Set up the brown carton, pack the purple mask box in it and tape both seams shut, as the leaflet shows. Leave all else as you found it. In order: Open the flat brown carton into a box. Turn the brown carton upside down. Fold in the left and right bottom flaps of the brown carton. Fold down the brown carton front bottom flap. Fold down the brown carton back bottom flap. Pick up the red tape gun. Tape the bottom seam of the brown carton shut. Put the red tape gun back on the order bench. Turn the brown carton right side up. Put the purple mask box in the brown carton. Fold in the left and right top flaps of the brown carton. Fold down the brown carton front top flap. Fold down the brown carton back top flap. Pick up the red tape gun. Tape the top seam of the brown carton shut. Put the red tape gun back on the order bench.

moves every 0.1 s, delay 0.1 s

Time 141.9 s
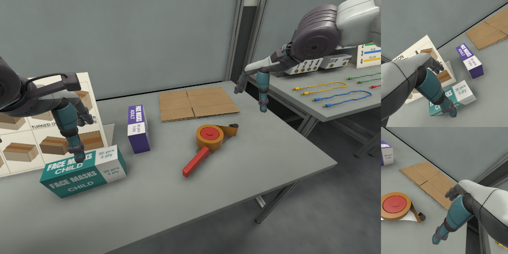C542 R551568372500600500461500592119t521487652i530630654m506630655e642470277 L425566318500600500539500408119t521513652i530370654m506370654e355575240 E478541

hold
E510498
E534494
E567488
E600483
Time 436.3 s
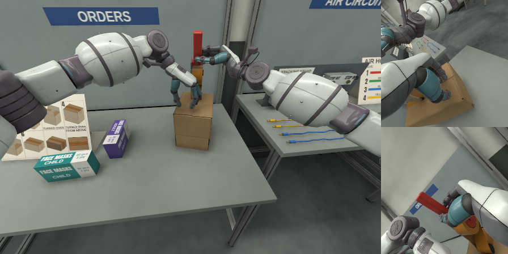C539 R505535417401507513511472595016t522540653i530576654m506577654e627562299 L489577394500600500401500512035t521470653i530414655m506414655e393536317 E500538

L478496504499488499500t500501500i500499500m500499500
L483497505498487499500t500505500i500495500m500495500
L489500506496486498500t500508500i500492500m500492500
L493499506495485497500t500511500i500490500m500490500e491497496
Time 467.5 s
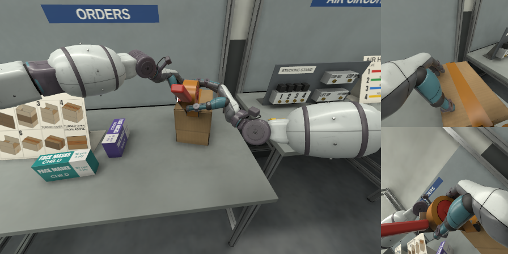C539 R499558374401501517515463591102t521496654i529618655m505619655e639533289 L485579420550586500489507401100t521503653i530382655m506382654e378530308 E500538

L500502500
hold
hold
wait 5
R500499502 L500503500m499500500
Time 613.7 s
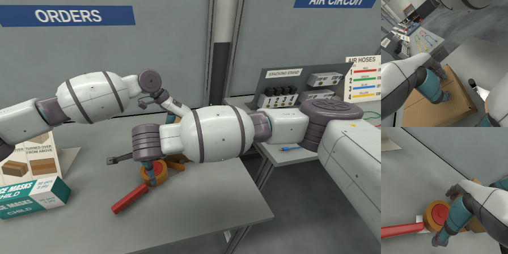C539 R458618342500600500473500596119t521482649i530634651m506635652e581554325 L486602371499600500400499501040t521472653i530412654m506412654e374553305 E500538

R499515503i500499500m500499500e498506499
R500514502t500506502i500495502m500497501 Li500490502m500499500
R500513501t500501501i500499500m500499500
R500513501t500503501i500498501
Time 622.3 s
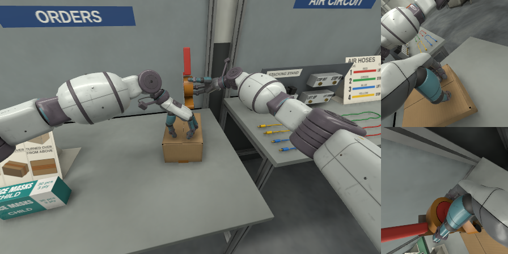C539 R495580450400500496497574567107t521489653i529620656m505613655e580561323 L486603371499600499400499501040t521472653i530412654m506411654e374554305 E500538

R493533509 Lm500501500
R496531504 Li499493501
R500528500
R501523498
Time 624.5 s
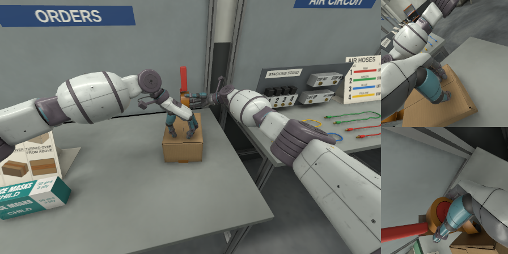C539 R490603450400500497498576565107t521489653i529620656m505614655e573571323 L486603371500600499400500501040t522472653i530412655m506411654e374554305 E500538

R499500497
Li499493501
hold
R500502500
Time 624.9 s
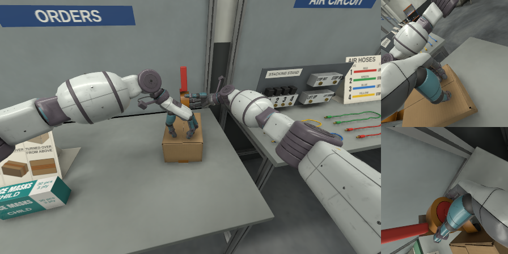C539 R491602449400500497498575566107t519490653i530621656m506614655e576571322 L486603371500600499400500501040t521472653i530412655m506411654e374554305 E500538

hold
Rt505531505i497486502m501490500
R500501499
hold
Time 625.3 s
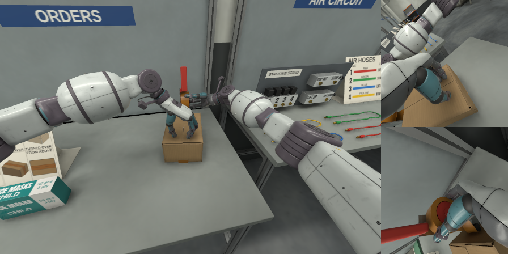C539 R491603449400500497498575566107t519490653i530621656m506614655e576571322 L486603371500600499400500501040t521472653i530412655m506411654e374554305 E500538

Rt506531505
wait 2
Li500494500
Lt500498500
Rt507531505i497485502
Lt500499501
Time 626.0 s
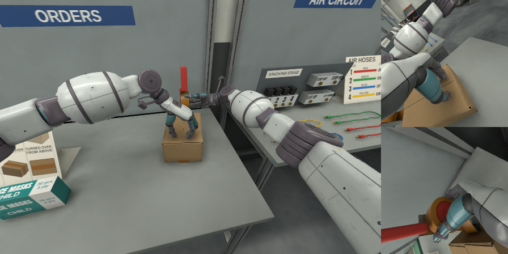C539 R491602449400500497498575566107t520490653i530621656m506615655e576571322 L486603371499600499400499501040t521472653i530411654m506411654e374553305 E500538

Lm500501500
hold
Li500495502
R499500499
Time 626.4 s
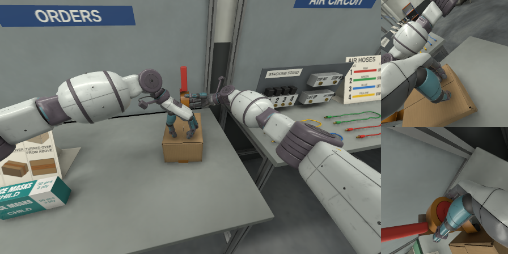C539 R491603449400500497498575566108t521490653i530621656m506615655e576571322 L486603371498600499400498501040t521472654i530411654m506412654e374553305 E500538

R499498499 Lt500499500i500495502
R500496499
R500495499 Lt499499499
R499495500
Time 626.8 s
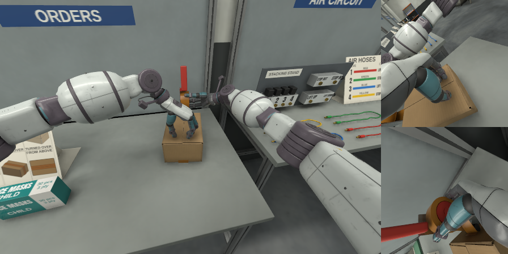C539 R491601449400500497498575566107t521490653i530621656m506615655e577571322 L486603371499600499400499501039t522472654i530412655m506412654e374553305 E500538

R499495499 Li500495501
R499495499
R500495499
R499494499 L500512500501500502500
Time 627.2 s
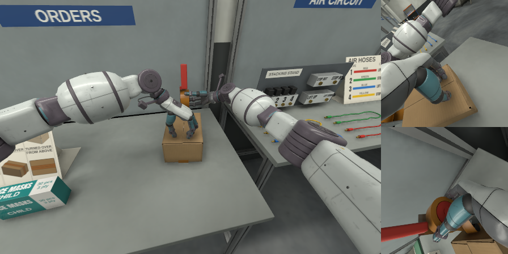C539 R491599449400500497498575566107t521490653i530622656m506615655e578570322 L486603371500600499400500501040t521472653i530412655m506412654e374554305 E500538

R499494499
R499494499
R500495500
R500494500t507530504i496484502m500489499
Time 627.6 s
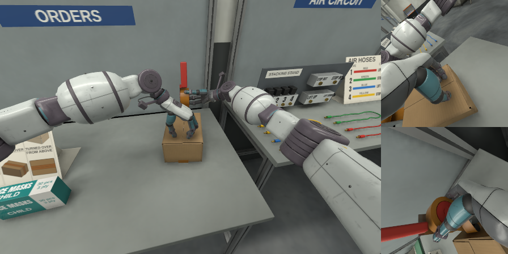C539 R490597449400500497498575566107t521490653i530622656m506615655e579569322 L486603371499600500400499501040t521473653i530412655m506412654e374553305 E500538

R499494499
R499494499
R499495499 Lt500498499i500494500
R500495499
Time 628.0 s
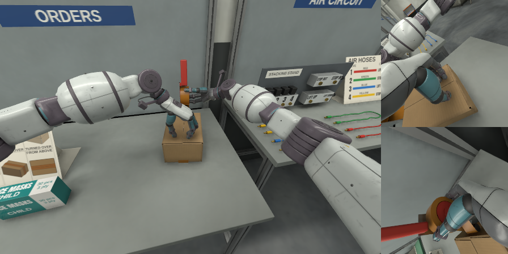C539 R490594449400500497498575566106t522492653i529622656m506615655e579568322 L486603371499600500400499501040t521473653i530412655m506412654e374553305 E500538

R500495499
R500494499
R500495499
R500495499 Li500495502m500499501
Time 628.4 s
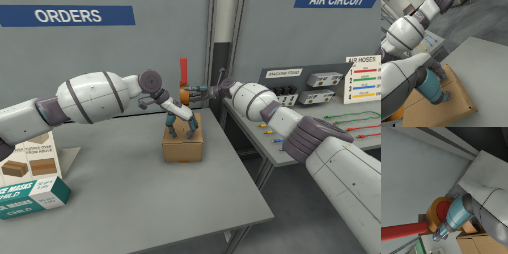C539 R490591449400500497498575567106t522492653i529622656m506615655e580567322 L486603371499600500400499501040t521473653i530411654m506412654e374553305 E500538

R499497499
R499498499 Lt499497501
Rt505528504i497484502
Li499495501
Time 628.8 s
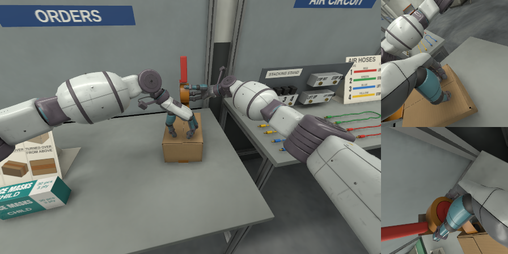C539 R490590449400500497498575566106t522492653i529622656m506615655e580566322 L486603371499600500400499501040t521472653i530412655m506412655e374553305 E500538

hold
hold
R500498499
R500496499498500500500
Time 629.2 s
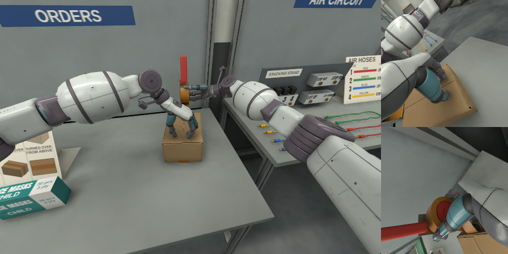C539 R490590449400500497498575567106t521492653i529622656m506615655e580566322 L486603371499600500400499501039t521472654i530412655m506412655e374553305 E500538

R500492498499500500500
R500490497500500501500 Lt500499499m500499500
R500489496502500501500 Li500496501
R500490495502501500500
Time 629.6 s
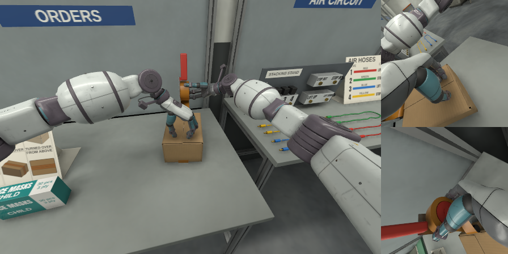C539 R490587448400500498498573568106t523491653i529621656m506614655e583566322 L486603371499600500400499501039t521472654i530412655m506412655e374553305 E500538

R501489494503501500500t501528504m502490500
R501489492505501500500
R502492490505501500500
R501494490505500501500t500529504i499484502
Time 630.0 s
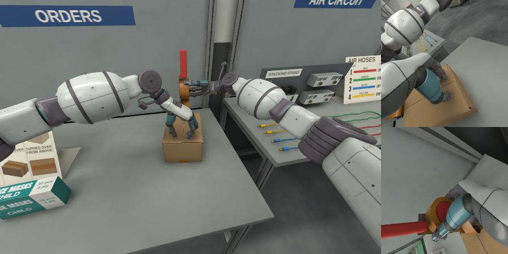C539 R490582445400500499500569572106t524491653i528621656m505614655e589566320 L486603371499600500400499501040t521472653i530412654m506412655e374554305 E500538

R501496491505500501500
R500498492504501501500
Re509499496 Li501495502
R500501499501500500500t500529504i500484502
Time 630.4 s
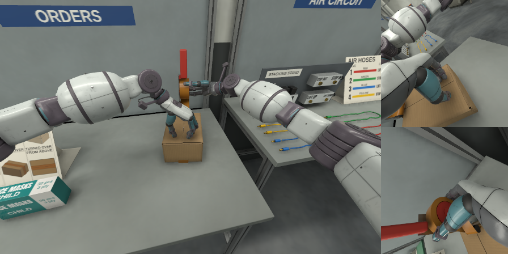C539 R491580441400500501500563577106t522491653i528621656m505614655e596567317 L486603371499600500400499501040t521472653i530412654m506412655e374554305 E500538

L499512501t501498500
hold
Lt500498500i500495501
Lm500501500
Li500495500
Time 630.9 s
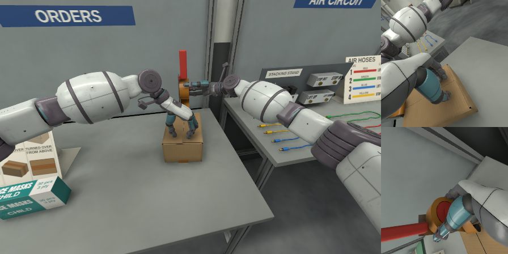C539 R491580440400500501500563578106t521491653i529621656m506614655e597567316 L486602371500600500400500501040t522472653i530412655m506411655e374554305 E500538

R500502501
R500504501
R500504502
R500504502
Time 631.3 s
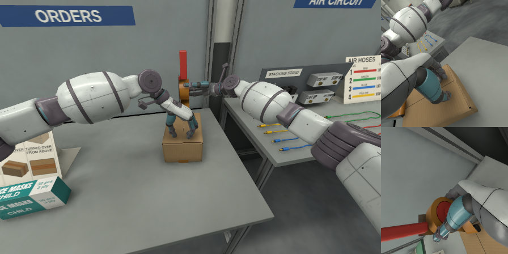C539 R491580440400500501500563578106t521491653i529621656m506614655e597567316 L486603371499600500400499501039t521472653i530412654m506412654e374554305 E500538

Lm500499500
R500503501
Li499495501
hold
R500503501
Rt498529504i499485502
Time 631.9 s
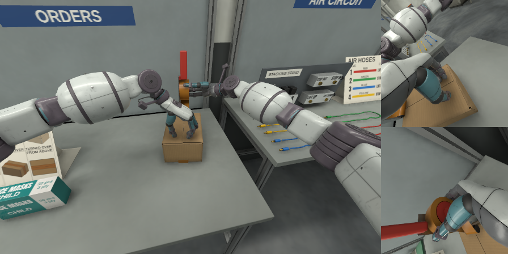C539 R491581441400500501500563578106t523491653i529621656m506614655e597567316 L486603371499600500400499501040t521472653i530412654m506412654e374554305 E500538

hold
Li500496501
hold
Lt501499501
Rt496529504
hold
R500503502
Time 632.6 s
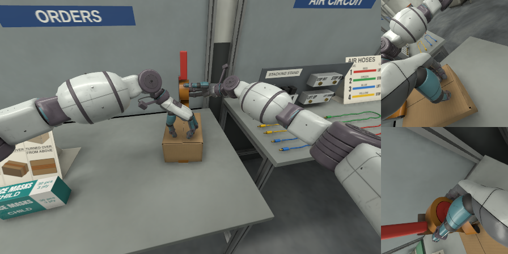C539 R491581441400500501500563577107t523490653i529620656m506613655e597568316 L486603371499600500400499501039t521471654i530412654m506412654e374553305 E500538

R500503501 Li501496502
R500503500 Lt501500500
R500503499t495530504i500486502
R500502499 Lt501500499
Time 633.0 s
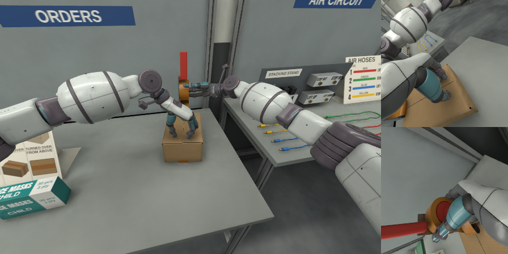C539 R491581440400500501500564577107t523489653i529620656m506613655e597568316 L486603371499600500400499501039t522472654i530413655m506412654e374553305 E500538

R501502498 Li500495501
R501503497
R501503495 Lt499500500
R499503494 Li500495500
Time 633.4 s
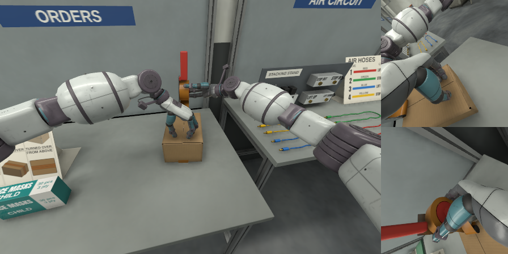C539 R491581439400500501501564577107t522490653i529620656m506613655e599568316 L486603371500600500400500501039t522472653i530413655m506412654e374554305 E500538

R499503494 Li500494500
R500503493 Lt500501500
R501503492t494530504i500486502
R501502492
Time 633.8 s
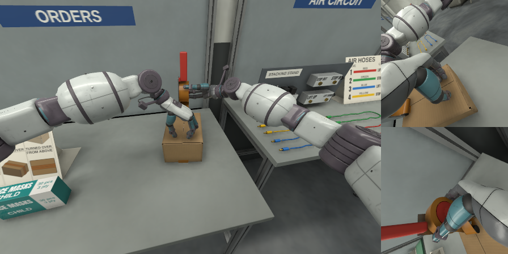C539 R491581436400500501501564577107t522490653i529620656m506613655e602567314 L486603371499600500400499501039t522471653i530412654m506412654e374554305 E500538

R499502491 Lt499501500
R499503491502499500500 Lt499501500
R500503491
R500503491
